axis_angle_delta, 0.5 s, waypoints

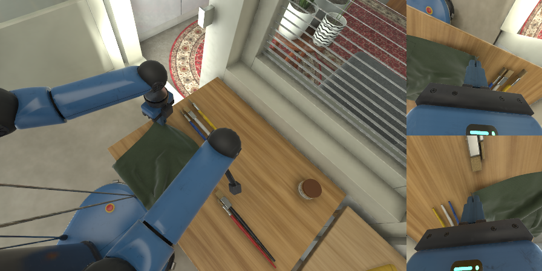R 475 -118 47, 1 1 -100, -100 2 -1, 2. L 460 129 48, 1 0 -100, 97 24 1, 2. Base. Camera 293 -200 679, 35 27 -90, 76 -65 9

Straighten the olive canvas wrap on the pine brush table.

right position: -9.7 -0.8 12.6; rotation: -0.02 -0.99 0.15 6.9; gripper: 0.4
left position: -8.6 -0.1 12.6; rotation: 0.07 -0.48 -0.88 13.8; gripper: 0.3
base: 0.0 0.0 0.0
